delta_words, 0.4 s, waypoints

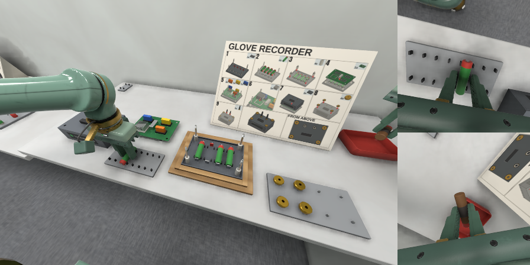R 495 243 252, 0 100 0, -55 0 84, 17. L -222 339 248, 0 100 -1, -96 0 27, 26. Base. Camera 1184, 0 70 71, 100 0 0

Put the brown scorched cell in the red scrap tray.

R right 62 down 14 away 30 cw 3 close 7 L down 2 tipaway 0 B500500500
